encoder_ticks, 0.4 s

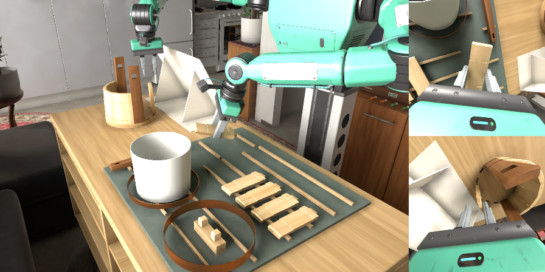R joints 103 67 -115 108 -89 83 -23, 515 -410 192, -9 -7 -99, 89 -46 -4, 28. L joints 77 30 -95 102 -103 60 -140, 565 16 118, 10 -35 -93, -56 -80 24, 41. Torso joints 774. Base. Camera 1166 650 541, -59 -67 -45, -75 66 0
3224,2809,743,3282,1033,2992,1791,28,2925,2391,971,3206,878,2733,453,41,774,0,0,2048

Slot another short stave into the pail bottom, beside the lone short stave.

3250,2759,798,3269,1234,2950,2050,24,2898,2378,1006,3266,807,2584,321,31,773,0,0,2048
